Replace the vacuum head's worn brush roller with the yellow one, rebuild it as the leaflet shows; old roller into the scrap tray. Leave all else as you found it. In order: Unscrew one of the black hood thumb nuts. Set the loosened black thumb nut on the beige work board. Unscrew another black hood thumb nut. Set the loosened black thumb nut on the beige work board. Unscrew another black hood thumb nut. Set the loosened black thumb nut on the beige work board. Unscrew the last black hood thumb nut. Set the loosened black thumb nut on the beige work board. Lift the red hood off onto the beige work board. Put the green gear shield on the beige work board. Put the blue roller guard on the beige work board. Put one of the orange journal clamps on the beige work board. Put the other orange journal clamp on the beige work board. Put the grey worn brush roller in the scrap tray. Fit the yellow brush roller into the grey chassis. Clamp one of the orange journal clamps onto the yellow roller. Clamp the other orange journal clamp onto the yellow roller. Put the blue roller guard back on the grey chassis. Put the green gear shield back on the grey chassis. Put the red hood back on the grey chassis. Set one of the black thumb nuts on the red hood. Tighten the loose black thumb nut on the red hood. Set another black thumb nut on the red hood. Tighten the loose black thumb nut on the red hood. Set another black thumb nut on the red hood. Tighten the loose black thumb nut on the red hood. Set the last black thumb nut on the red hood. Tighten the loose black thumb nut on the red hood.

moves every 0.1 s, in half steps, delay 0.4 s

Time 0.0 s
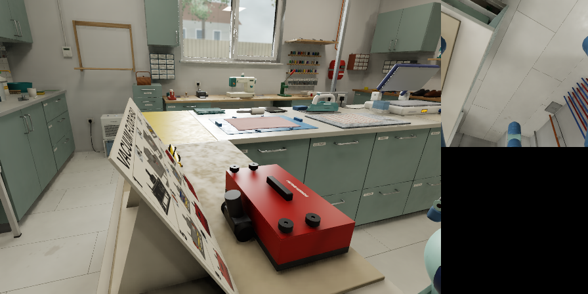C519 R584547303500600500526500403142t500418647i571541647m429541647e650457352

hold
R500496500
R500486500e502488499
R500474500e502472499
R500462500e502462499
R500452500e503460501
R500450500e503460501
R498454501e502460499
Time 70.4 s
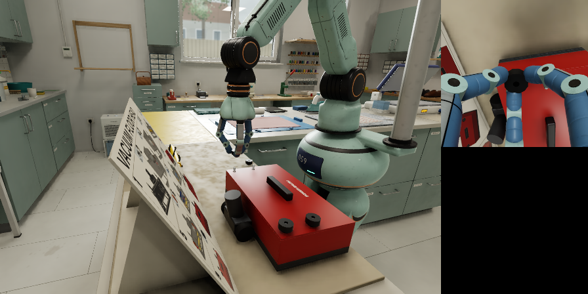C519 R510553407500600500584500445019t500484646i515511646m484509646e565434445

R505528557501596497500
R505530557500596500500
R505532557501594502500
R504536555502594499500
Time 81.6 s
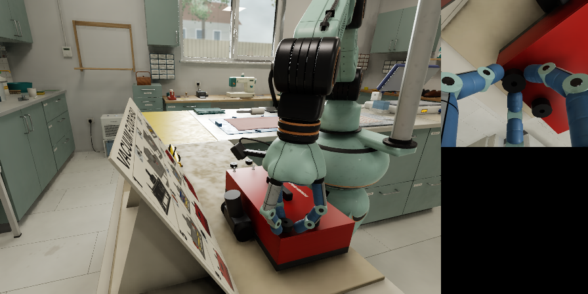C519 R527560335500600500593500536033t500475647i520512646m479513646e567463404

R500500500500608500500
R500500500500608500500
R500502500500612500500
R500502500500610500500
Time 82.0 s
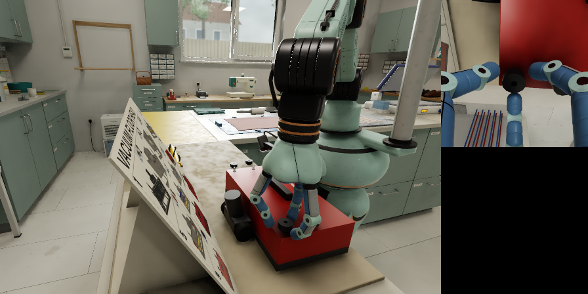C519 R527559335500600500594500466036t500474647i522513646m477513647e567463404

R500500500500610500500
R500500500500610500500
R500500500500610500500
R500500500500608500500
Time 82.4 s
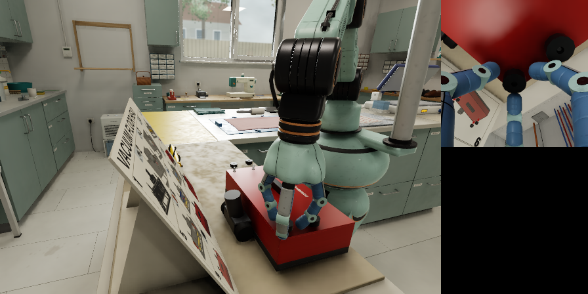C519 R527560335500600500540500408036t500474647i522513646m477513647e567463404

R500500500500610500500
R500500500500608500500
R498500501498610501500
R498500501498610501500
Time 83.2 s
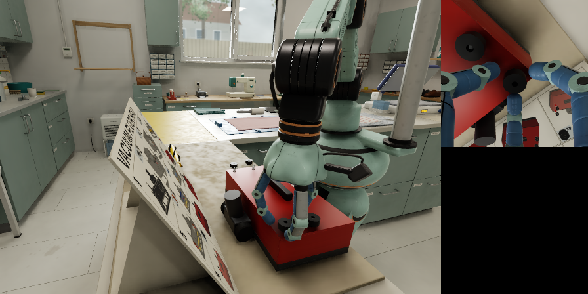C519 R527560335500600500403500476036t500474647i522513646m477513647e567463404

R500500500498608501500
R500500500500610500500
R500500500500608500500
R500500500500608500500
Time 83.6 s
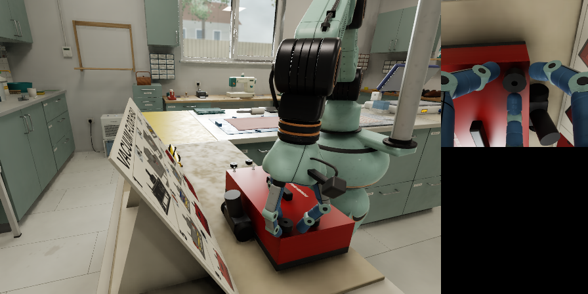C519 R527560335500600500411500546036t500474647i522513646m477513647e567463404

R502500499500608500500
R502500499500604500500
R500500500500564500500
R500500500500524500500
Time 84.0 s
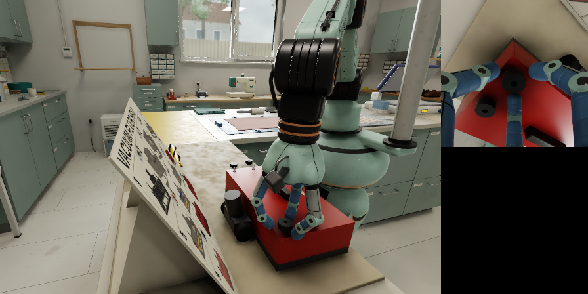C519 R527560335500600500473500596036t500474647i522513646m477513647e567463404

hold
hold
R500500500500498500500t500505500i496497500m504498500
hold
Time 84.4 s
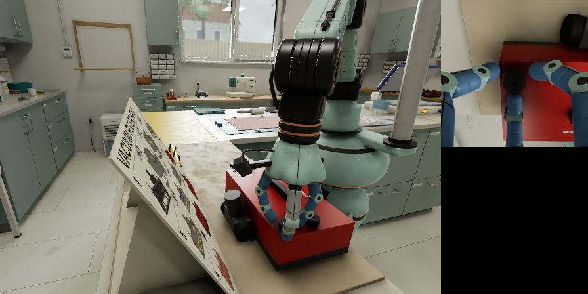C519 R527560335500600500522500598036t500474647i522513646m477513647e567463404

R498500501500498500500t500505500m504498500
Rt500505500i496498500m504497500
R500500500500496500500t500505500i496498500m504497500
R500500500500488500500t500499500i496498500m504497500
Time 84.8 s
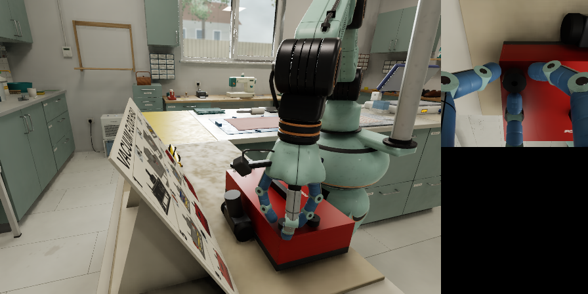C519 R527560335500600500522500598029t500478647i519511646m480511647e567463404

R500500500500452500500t500499500i496497500m501500500
R500500500500414500500t500506497i495496497m506497497
R500500500500394500500t500512495i489493493m513494493
R500500500500390500500t500515493i485489490m517491490
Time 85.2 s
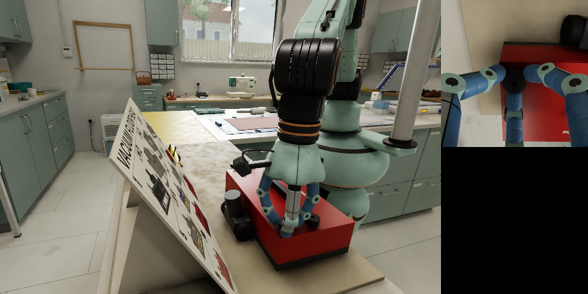C519 R527560335500600500517500598023t500480647i516510647m483509647e567463404

R500498500500388500500t500514494m515491491
R500498500500392500500
R500496500500390500500m514491492
R500496500500390500500
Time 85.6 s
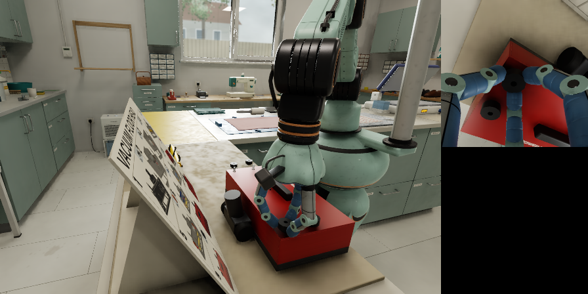C519 R527560335500600500448500585019t500482646i514510646m485509646e567463404

R500498500500388500500
R500498500500392500500
R500498500500390500500
R501498502500392500500
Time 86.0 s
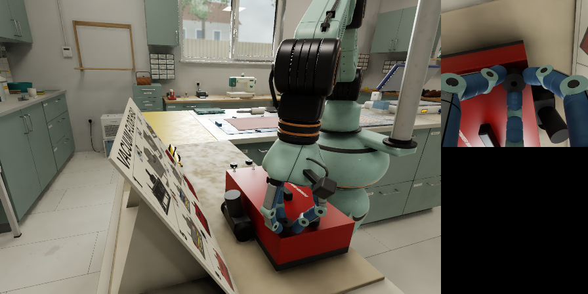C519 R527560335500600500401500510019t500482646i514510646m485509646e567463404

R501498502500390500500
R501498502500388500500
R501498502500390500500
R501498502501392502500
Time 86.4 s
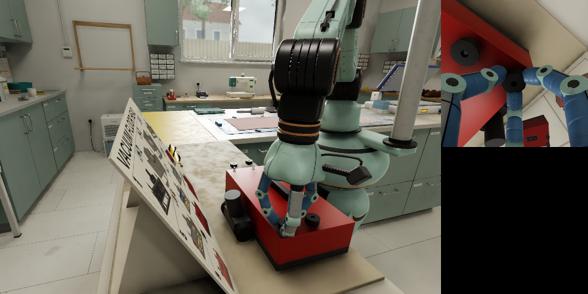C519 R527560334500600499424499435019t500482646i514511646m485509646e567463404

R501498502501392502500
R501498502502390499500
R500498500502388499500i487487491
R500498500500392500500
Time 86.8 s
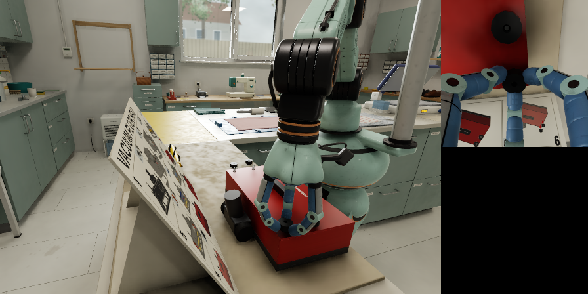C519 R527560334500600500496499400019t500483646i513511646m485509646e567463404

R501498502500390500500
R499498503500392500500
R498498501500392500500
R498498501500390500500
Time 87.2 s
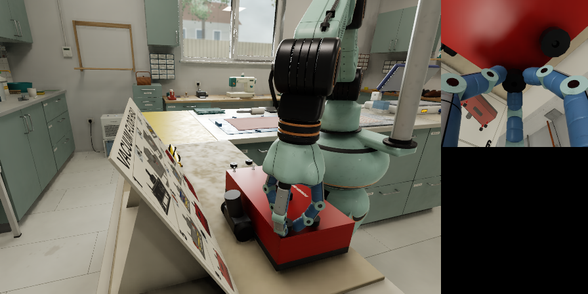C519 R527560334500600500571500429019t500482646i514510646m485509646e567463404

R498498501500390500500
R498498501500390500500
R498498501498392501500
R498498501498398501500
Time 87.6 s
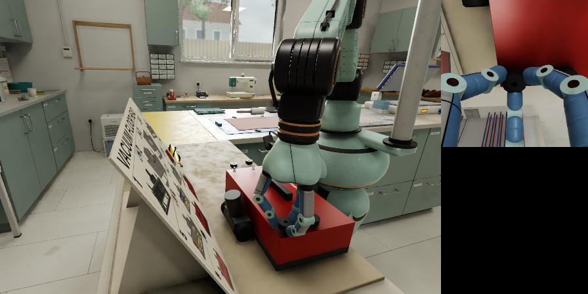C519 R527560334500600500600500493019t500482646i514510646m485509646e567463404

R498498501500434500500
hold
hold
hold
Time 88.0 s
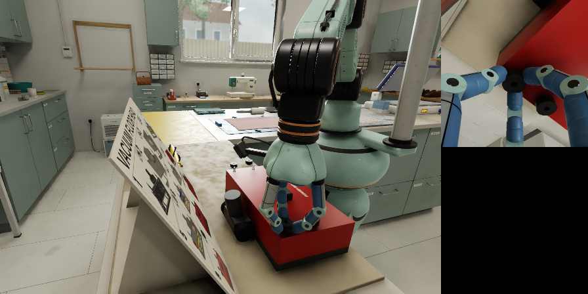C519 R527560335500600500570500571019t500482646i514510646m485509646e567463404

Rt500507497i494493496m508495496
R499498498t500501500i499500500m501500500
R499498498500504500500t500498500i502501500m498501500
R500498500500514500500t500496500i503502500m497502500
R500500500500550500500t500493500i507502500m494503500
R500500500500586500500t500494500m494503500
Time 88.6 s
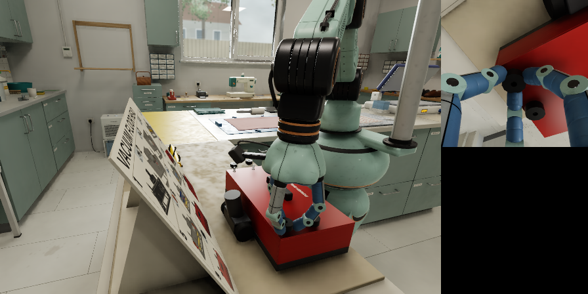C519 R527559335500600500567500574021t500482647i514511646m484510646e567463404

R500500500500604500500i505501500m496501500
R500500500500610500500i502500500
R500500500500610500500
R500500500500608500500
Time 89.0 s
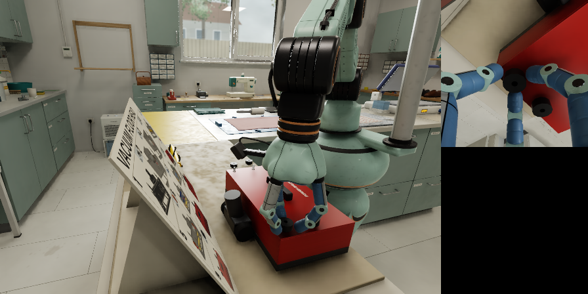C519 R527559334500600500588500547033t500475647i520513646m479513646e567463404

R500500500500610500500
R501500502500612500500i501500500
R500500500500612500500
R500500500500608500500
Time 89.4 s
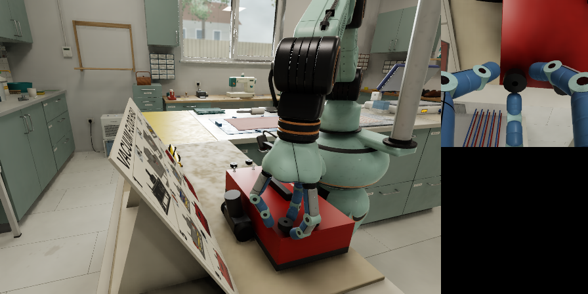C519 R527559334500600500591500458036t500474647i522513646m477513646e567463404

R500500500500608500500
R500500500500608500500
R499500498499610498500
R500500500499608498500
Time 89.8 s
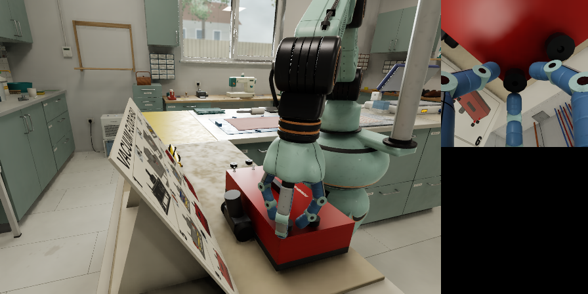C519 R527559335500600500540500408036t500474647i523513646m477513646e567463404

R500502500500610500500
R500502500500612500500
R500500500500608500500
R500498500500608500500
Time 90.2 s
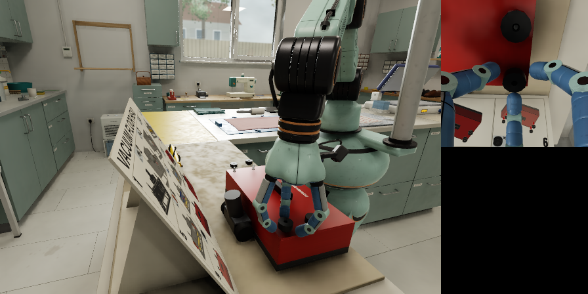C519 R527559334500600500461500408036t500474647i523513647m477513646e567463404

R500498500500610500500
R500500500500610500500
R500502500500610500500
R500500500498610501500
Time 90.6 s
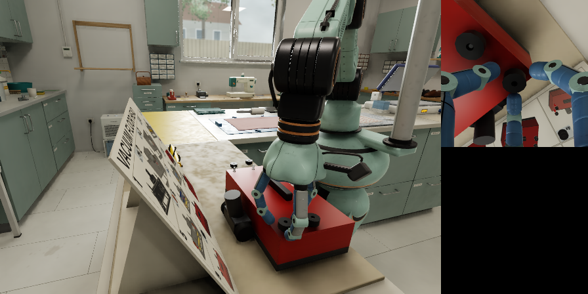C519 R527559334500600500403500476036t500474647i523513647m477513646e567463404

R500500500498610501500
R500500500500610500500
R500500500500610500500
R500500500500610500500
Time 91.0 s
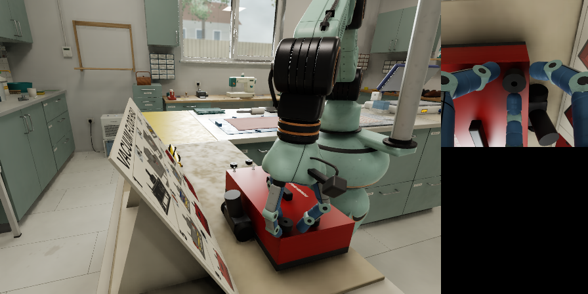C519 R527559334500600500416500554036t500474647i523513647m477513646e567463404

R502500499500610500500
R500500500500602500500
R500500500500564500500
R500500500500522500500
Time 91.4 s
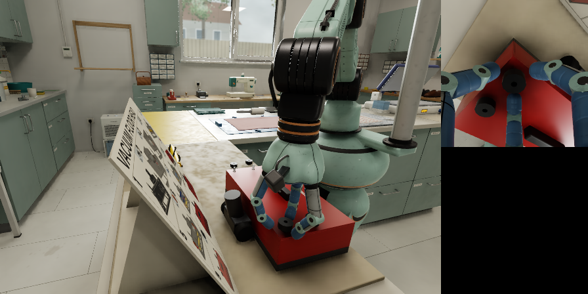C519 R527559335500600500483500598036t500474647i523513647m477513646e567463404

hold
hold
Rt500505500i496497500m504498500
R500500500500498500500
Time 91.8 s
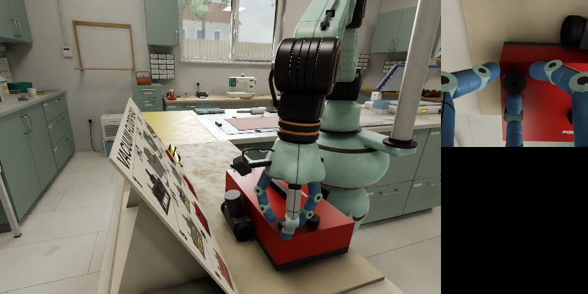C519 R527559334500600500521500598036t500474647i523513647m477513646e567463404

Rt500505500i496497500m504498500
R500500500500498500500t500505500i496498500m504498500
R500500500500496500500t500505500i496498500m504498500
R501500502500488500500t500505500i496498500m504498500
R501500502500454500500t500500499i498499500m501500500
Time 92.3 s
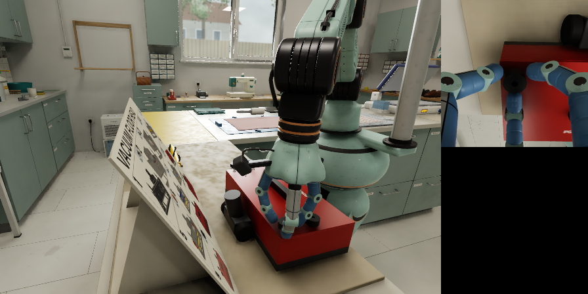C519 R527559334500600500521500598028t500479647i519511647m481511646e567463404

R500500500500414500500t500506497i494496497m506497497
R500500500500394500500t500511494i488493493m513494493
R500500500500390500500t500515493i484489490m517491490
R500498500500390500500i486489491m516491491
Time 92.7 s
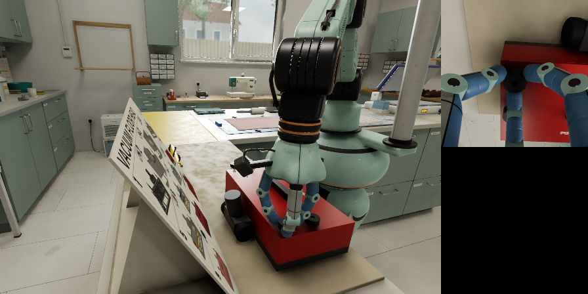C519 R527559335500600500496500600023t500481647i516510647m483509647e567463404

R500498500500390500500t500513494m515491492
R500498500500390500500
R498498501500390500500i487488491
R500498500500392500500
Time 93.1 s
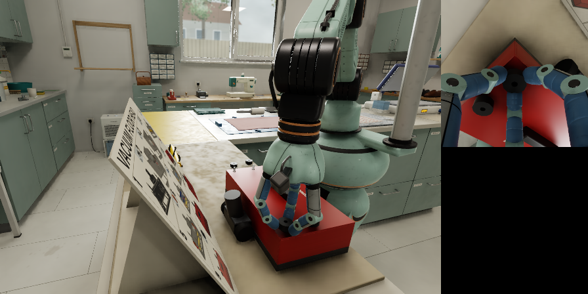C519 R527560335500600500432500573019t500483646i514510646m485509646e567463404

R500498500500392500500
R500498500500390500500
R500498500500390500500
R500498500500390500500
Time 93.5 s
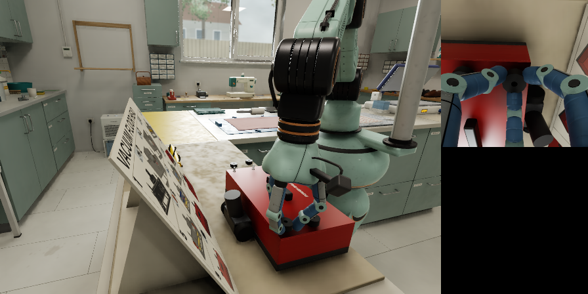C519 R527559335500600500401500490019t500483646i515510646m485509646e567463404

R500498500500392500500
R501498502500390500500
R501498502500388500500i487487492
R500498500501392502500
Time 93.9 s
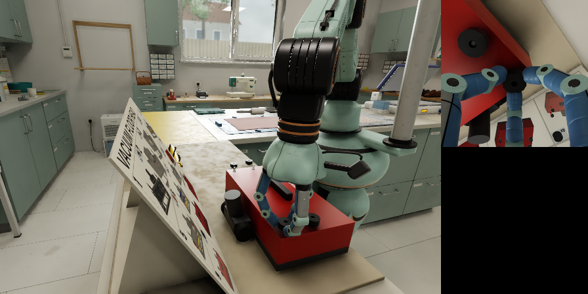C519 R527559334500600500432500427019t500483646i515510646m485509646e567463404

R500498500501390502500
R500498500500388500500
R500498500500392500500
R501498502500392500500
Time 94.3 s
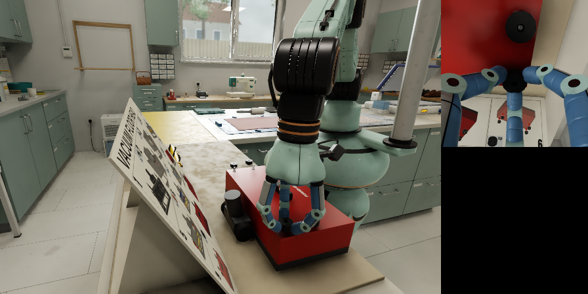C519 R527559334500600500517500401019t500483646i515509646m485509646e567463404

R501498502500390500500
R499498503500390500500
R499498503500392500500
R499498503500392500500
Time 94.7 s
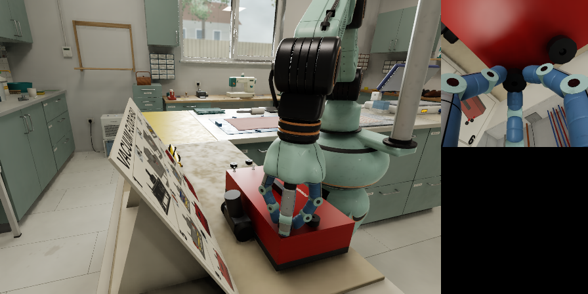C519 R527559334500600500584500446019t500483646i515509646m485509646e567463404

R501498502500392500500
R501498502500392500500i488487491m514490492
R498498501500396500500
R498498501500436500500
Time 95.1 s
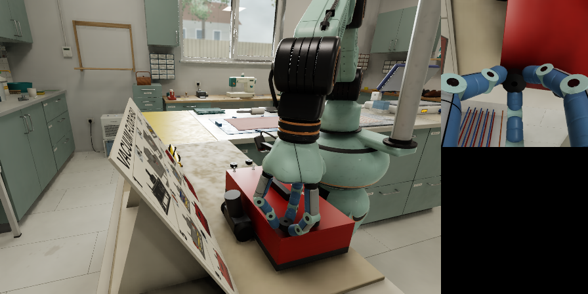C519 R527559334500600500599500514019t500483646i515509646m485509646e567463404

hold
R498498501498496501500
hold
hold
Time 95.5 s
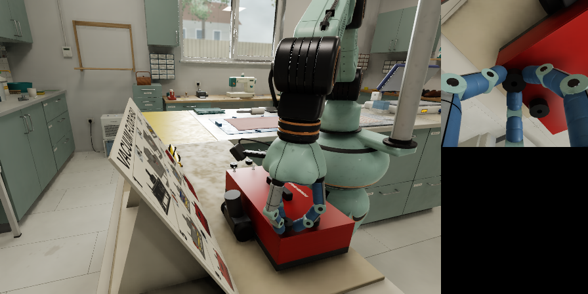C519 R527559335500600500568500574019t500482646i515509646m485509646e567463404

R500498500500502500500t500510495i490491494m510493494
R500498500500504500500t500503498i497496498m504498498
R498500501500504500500t500499500i501500500m499501500
R498500501500512500500t500497500i503502500m497502500
R500500500500546500500t500495500i504502500m496502500
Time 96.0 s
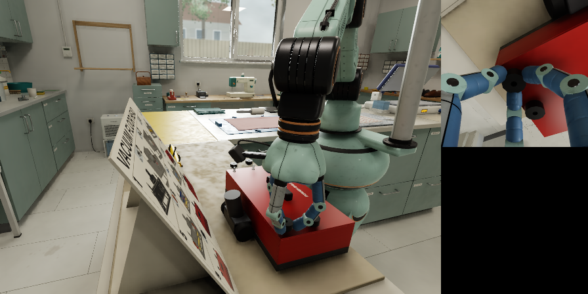C519 R527559335500600499567500574020t500482646i515509646m485509646e567463404

R500500500500584500500t500493500i506503500m494503500
R500500500500602500500t500495500
R502500499500604500500t500498500m498502500
R502500499502606499500
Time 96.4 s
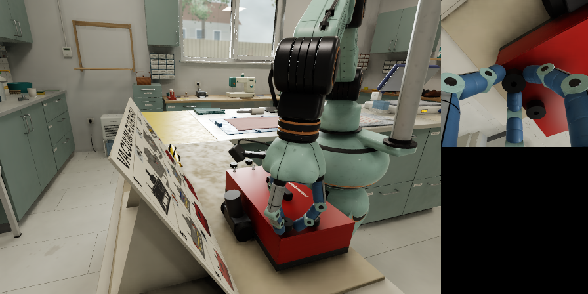C519 R527559335500600499573500568025t500479646i517510646m482511646e567462404

R500500500502604499500
R500500500500606500500
R500500500500606500500
R499500498500604500500
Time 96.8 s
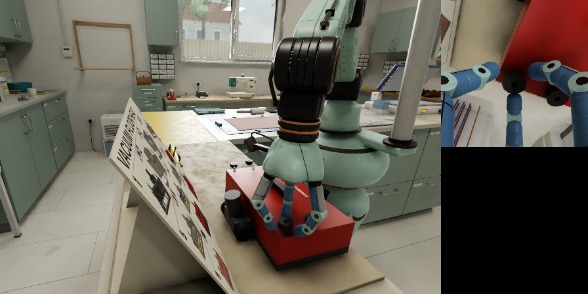C519 R527559335500600500600500490036t500474646i522513646m478513646e567463404

R499500498500604500500
R500500500500604500500
R501500502500606500500
R500500500500606500500
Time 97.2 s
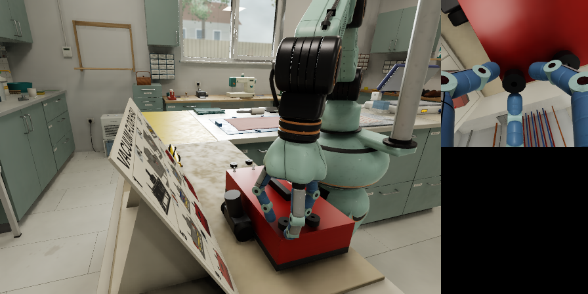C519 R527559334500600500563500422036t500474646i522513646m478513646e567463404

R500500500500604500500
R500500500500604500500
R500498500498604501500
R500500500498604501500
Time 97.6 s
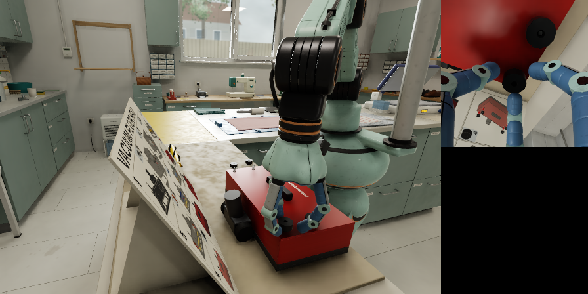C519 R527559335500600500499500400036t500474646i522513646m478513646e567463404

R498500501500604500500
R498502501500606500500
R500500500500600500500
R501500502500560500500
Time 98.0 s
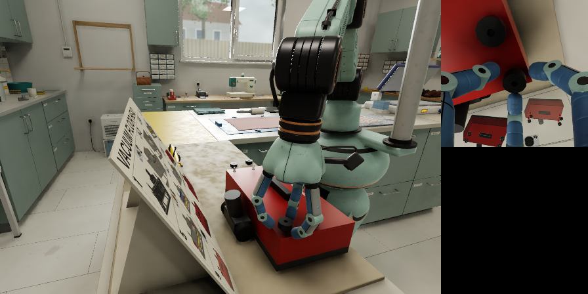C519 R527559334499600500429500430036t500474646i522513646m478513646e568463404

hold
R500500500
hold
Rt500505500i497498500m504497500
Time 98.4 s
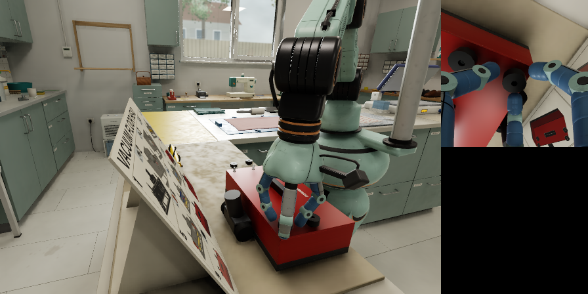C519 R527559335500600500400500498036t500474646i522513646m478513646e567463404

hold
Rt500505500i497498500
R500500500500498500500t500505500i496498500m504498500
Rt500505500i496498500m504498500
R500500500500498500500t500505500i496498500m504498500
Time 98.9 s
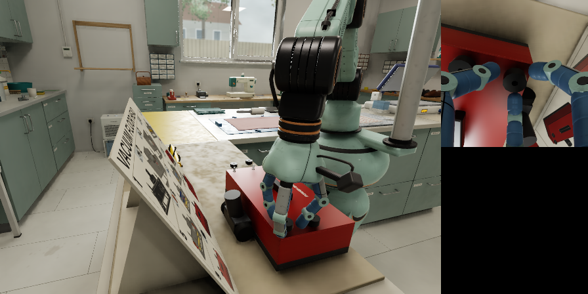C519 R527559335500600500400500499032t500477647i521512646m479512646e567463404

R500500500500490500500t500499500i501500500m502499500
R500500500500452500500t500505497i494496497m506496497
R500500500500414500500t500510495i488492494m512493494
R500500500500398500500t500514494i484489491m516491491
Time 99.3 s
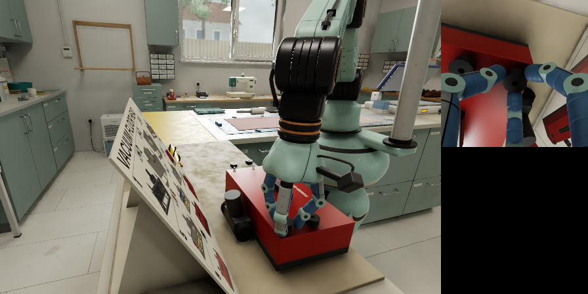C519 R527559335500600500400500497023t500482647i517510647m483510647e567463404

R502500499500392500500t500513494
R502498499500392500500
R500498500500392500500i486489492
R500500500500392500500
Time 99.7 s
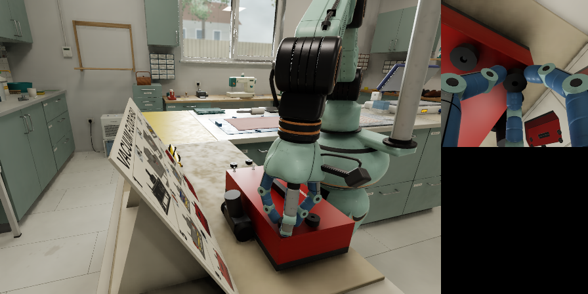C519 R527559335499600500416500446020t500483646i516510646m485509646e567463404

R500500500500390500500
R500498500502392499500
R500498500502392499500
R500500500500392500500
